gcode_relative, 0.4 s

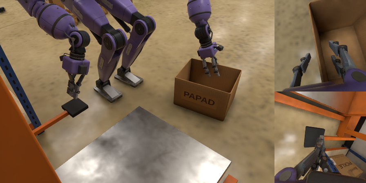R 184 -404 289, 0 -42 -91, 0 -91 42, 0. L 508 351 153, 42 7 -91, 18 -98 0, 70. Camera 945 -707 873, -57 53 -62, 72 69 -7

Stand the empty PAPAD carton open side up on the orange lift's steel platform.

T2 G91 G1 X0.0 Y0.1 Z0.0 A0.0 B0.0 C0.0 S31.3
